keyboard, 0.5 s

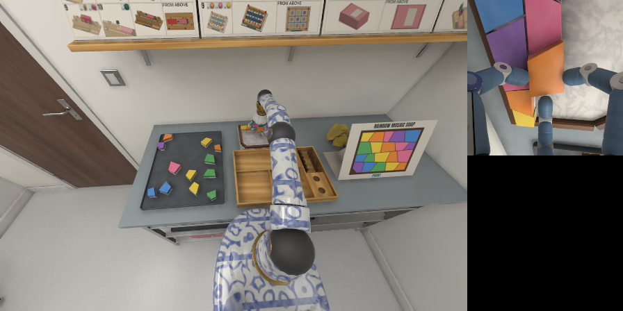R 159 691 739, 1 99 12, -46 11 -88, 36, tips 0 -29 134, 26 16 134, -16 10 128. Base. Camera 744, 0 79 61, 100 0 0

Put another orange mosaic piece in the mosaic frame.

> d1 f9 w1 e1 x15
